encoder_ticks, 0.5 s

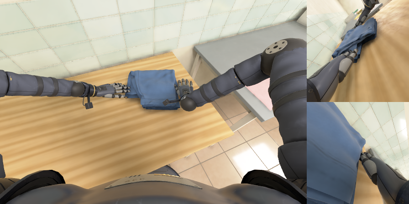R joints 91 21 -146 101 -164 65 -54, 558 -178 792, 24 -20 -95, 97 0 24, 29, tips 53 105 74, 27 143 97, 4 153 102, -17 145 97, -40 123 85. L joints 92 49 -140 90 14 14 65, 525 224 806, 8 -13 -99, -51 85 -16, 30, tips 55 -104 74, 27 -144 97, 1 -154 101, -18 -145 98, -40 -123 85. Torso joints 720. Base. Head 0 57. Camera 119 0 1417, 54 0 -84, 0 -100 0
3084,2284,390,3201,182,2785,1436,29,53,105,74,27,143,97,4,153,102,-17,145,97,-40,123,85,3097,2600,455,3075,2202,2203,2783,30,55,-104,74,27,-144,97,1,-154,101,-18,-145,98,-40,-123,85,720,0,0,2048,2047,2701

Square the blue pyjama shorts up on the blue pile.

3076,2262,398,3191,199,2791,1428,32,60,101,75,27,143,97,4,154,101,-17,145,97,-41,125,84,3100,2594,447,3103,2200,2175,2786,27,55,-104,75,27,-143,98,9,-147,108,-18,-144,98,-40,-122,86,719,0,0,2048,2047,2701
